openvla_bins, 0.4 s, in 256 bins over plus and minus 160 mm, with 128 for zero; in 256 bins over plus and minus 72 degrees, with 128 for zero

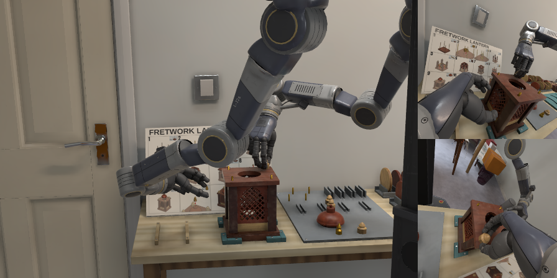R 169 71 1520, 3 98 21, -53 20 -83, 22, tips 15 28 125, 24 64 126, 6 65 125, -10 40 66, -22 39 59. L -14 138 1430, 87 43 23, 4 42 -91, 51, tips 15 -14 125, 24 -80 126, 6 -80 126, -10 -40 66, -21 -39 59. Base. Camera 581, -3 -98 -21

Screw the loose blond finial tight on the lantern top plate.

127 128 127 128 144 131 14 129 137 125 127 124 127 128 125 127 128 128 127 128 128 128 128 128 128 128 128 128 136 128 128 128 128 128 128 128 128 128 128 128 128 128 128 128 128 128 128
